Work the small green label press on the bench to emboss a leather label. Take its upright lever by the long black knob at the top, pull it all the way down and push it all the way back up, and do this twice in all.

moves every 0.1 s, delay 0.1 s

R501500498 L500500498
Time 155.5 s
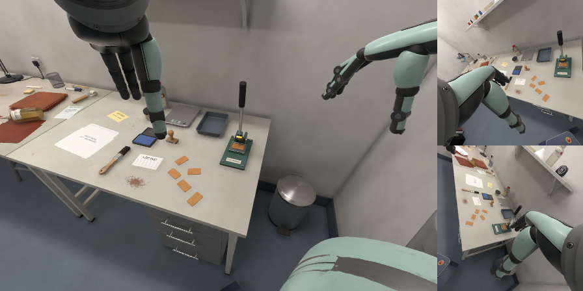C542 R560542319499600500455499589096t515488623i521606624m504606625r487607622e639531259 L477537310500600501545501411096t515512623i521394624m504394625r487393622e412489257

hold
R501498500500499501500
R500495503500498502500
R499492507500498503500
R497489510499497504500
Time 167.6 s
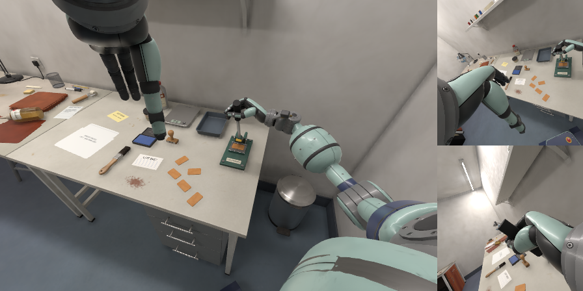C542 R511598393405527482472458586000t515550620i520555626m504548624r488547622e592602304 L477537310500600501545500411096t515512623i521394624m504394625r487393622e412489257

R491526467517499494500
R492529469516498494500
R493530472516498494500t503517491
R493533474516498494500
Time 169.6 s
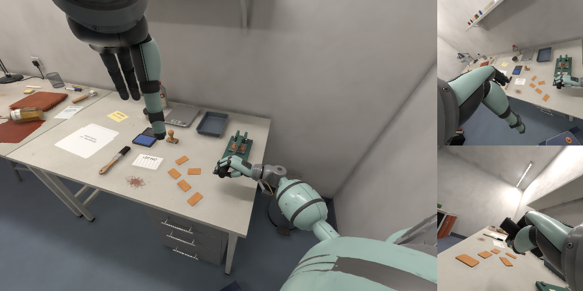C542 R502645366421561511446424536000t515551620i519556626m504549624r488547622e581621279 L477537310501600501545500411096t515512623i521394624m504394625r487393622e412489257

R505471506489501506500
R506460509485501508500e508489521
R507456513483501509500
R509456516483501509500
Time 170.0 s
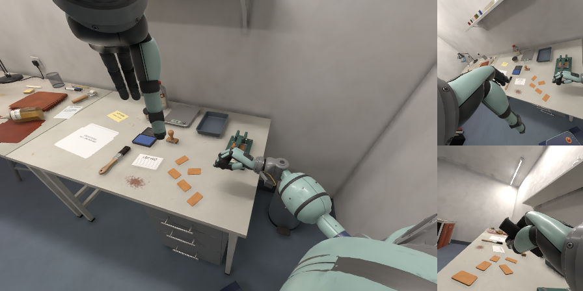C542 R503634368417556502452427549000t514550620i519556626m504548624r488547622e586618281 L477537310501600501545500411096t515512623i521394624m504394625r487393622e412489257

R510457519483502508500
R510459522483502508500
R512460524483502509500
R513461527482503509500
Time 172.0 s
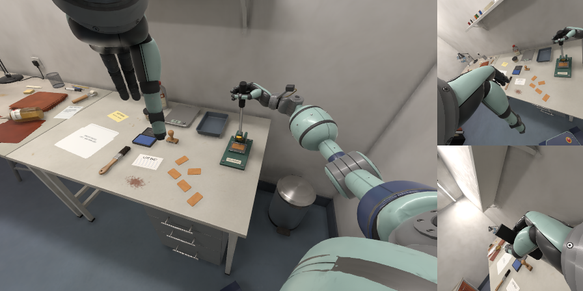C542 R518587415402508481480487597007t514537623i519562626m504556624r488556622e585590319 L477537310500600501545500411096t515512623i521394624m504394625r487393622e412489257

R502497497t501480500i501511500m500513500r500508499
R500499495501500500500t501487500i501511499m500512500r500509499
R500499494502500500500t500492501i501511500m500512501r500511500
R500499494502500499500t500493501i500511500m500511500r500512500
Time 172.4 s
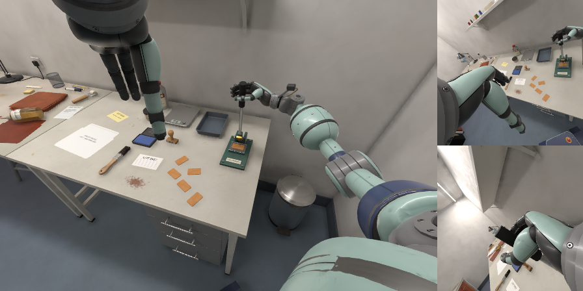C542 R518587415402508481480486597044t515515624i521575625m504574625r488572622e585590319 L477537310500600501545500411096t515512623i521394624m504394625r487393622e412489257

R502499496t500491500i500511500m500511500r500513500
R505499497t500492500i500508500m500509500r500511500
R509498498t500495500i500505500m500506500
R513497499
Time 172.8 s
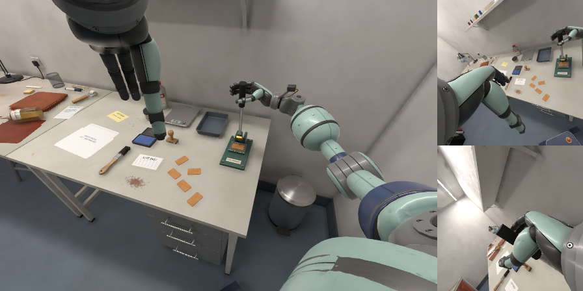C542 R519587414402509481479484597067t515505624i521588625m504587625r487588622e586590318 L477537310500600501545500411096t515512623i521394624m504394625r487393622e412489257

R520496500
R527496499
R536495496
R542494492
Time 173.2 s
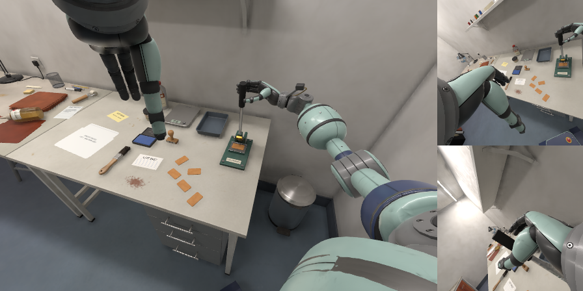C542 R527586415402509481479485597072t515503625i521590626m504590625r487591622e588588318 L477537310500600501545500411096t515512623i521394624m504394625r487393622e412489257

R544493488e512489501
R543492483e515491498
R537493480e514495495
R530494480e511496495
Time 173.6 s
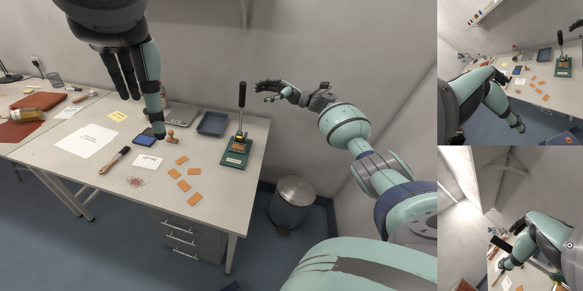C542 R546583411402509481479485597072t515503625i521590626m504590625r487591622e598585314 L477537310500600501545500411096t515512623i521394624m504394625r487393622e412489257

R522495483e506497497
R516496486e501498501
R509498490e497499506
hold
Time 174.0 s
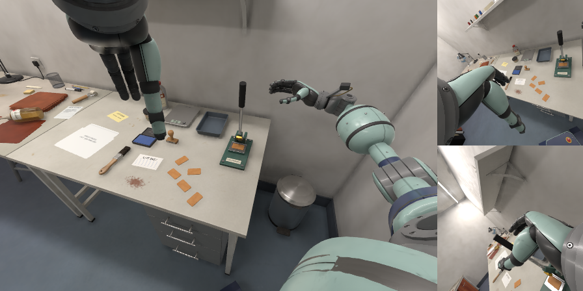C542 R556581405402509481480485597072t515503625i521590626m504590625r487591622e606584308 L477537310500600501545500411096t515512623i521394624m504394625r487393622e412489257

R500500497
hold
hold
hold
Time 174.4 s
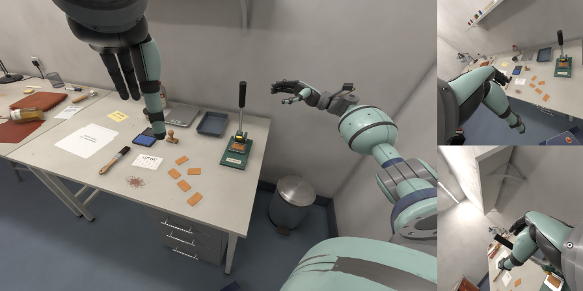C542 R557581404402509481480485597072t515503625i521590626m504590625r487591622e607584307 L477537310500600501545500411096t515512623i521394624m504394625r487393622e412489257

hold
R500500497
hold
hold
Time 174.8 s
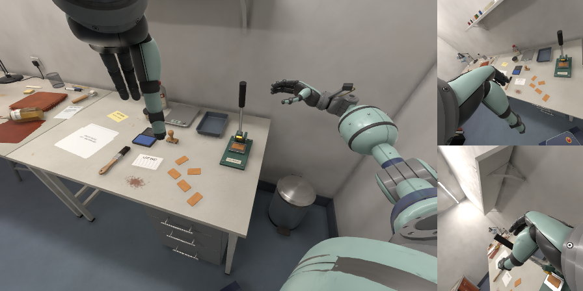C542 R557581404402509481480485597072t515503625i521590626m504590625r487591622e607584307 L477537310500600501545500411096t515512623i521394624m504394625r487393622e412489257

hold
hold
hold
hold
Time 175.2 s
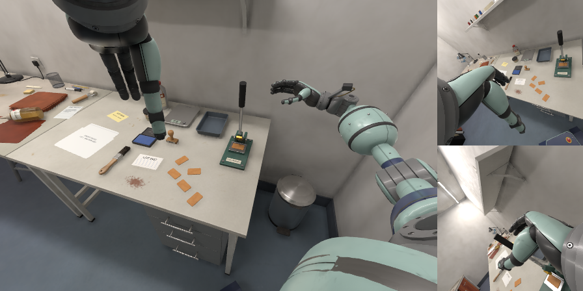C542 R557581404402509481480485597072t515503625i521590626m504590625r487591622e607584307 L477537310500600501545500411096t515512623i521394624m504394625r487393622e412489257

done
